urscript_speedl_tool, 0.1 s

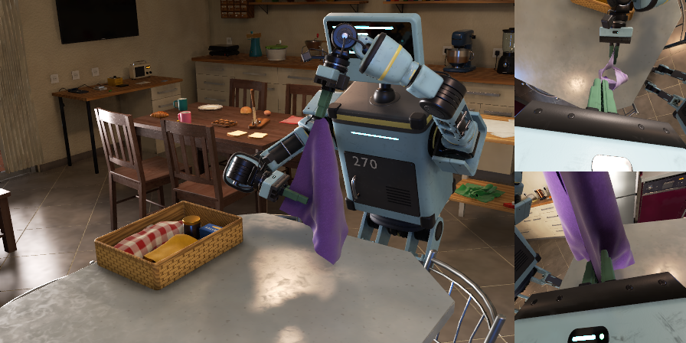R 119 589 1489, 88 31 -36, -38 0 -92, 5. L 163 334 1475, -31 94 -12, 49 27 83, 1. Base. Camera 1685, -1 32 95, 100 3 0

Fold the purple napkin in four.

speedl(in_tool([0.000, 0.000, 0.000, 0.00, 0.00, 0.00]), a=5) # right
rq_move(237) # right
speedl(in_tool([0.000, 0.000, 0.000, 0.00, 0.00, 0.00]), a=5) # left
rq_move(255) # left
set_base([0.000, 0.000, 0.00])
